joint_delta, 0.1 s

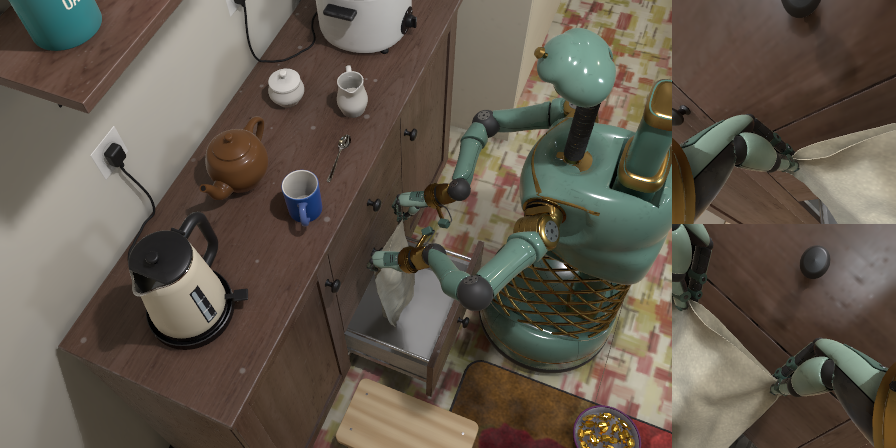R joints 76 -9 86 87 21 85 -82, 423 134 530, 27 15 -95, 96 6 29, 0, tips 11 33 106, 19 40 105, 3 43 106. L joints 138 70 12 128 13 50 -58, 424 293 529, 34 -10 -93, -87 -40 -28, 0, tips 12 -32 106, 18 -42 105, 4 -40 106. Torso joints 301. Camera 16 1059 2068, 30 -46 -84, -90 -42 -10

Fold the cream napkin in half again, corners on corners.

R499492482447475448500500t503515495i497492497m501496497 L405451569458469528571501t501482495i499510496m500505497
